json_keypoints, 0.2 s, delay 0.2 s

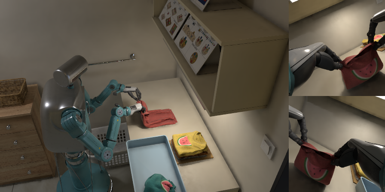R 529 -4 160, 46 37 -81, 86 3 50, 1, tips 15 36 126, 22 51 126, 4 52 126. L 533 139 160, 45 -38 -81, -86 4 -50, 0, tips 15 -38 126, 22 -51 126, 4 -50 126. Base. Camera 295 -1434 1378, 14 79 -60, 98 -20 -3
{"right": {"points": [474.2, -48.7, 256.9, 520.2, -4.1, 154.9, 538.1, -3.5, 165.3], "thumb": [15.1, 36.0, 125.8], "index": [22.1, 51.3, 126.0], "middle": [3.5, 52.0, 125.9]}, "left": {"points": [478.8, 184.3, 257.2, 524.6, 139.5, 155.2, 541.8, 138.6, 165.3], "thumb": [15.2, -38.3, 125.6], "index": [22.2, -50.7, 125.8], "middle": [3.7, -49.9, 125.7]}, "base": [0.0, 0.0, 0.000]}

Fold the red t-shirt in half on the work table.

{"right": {"points": [474.4, -48.7, 256.9, 520.6, -4.2, 155.0, 537.9, -3.6, 165.0], "thumb": [16.3, 58.0, 117.9], "index": [19.6, 38.1, 120.6], "middle": [4.3, 44.8, 122.2]}, "left": {"points": [478.9, 184.4, 257.1, 524.7, 139.5, 155.2, 541.9, 138.7, 165.3], "thumb": [16.7, -59.3, 118.2], "index": [19.9, -38.1, 121.1], "middle": [4.4, -44.0, 122.7]}, "base": [5.0, 0.0, 0.000]}
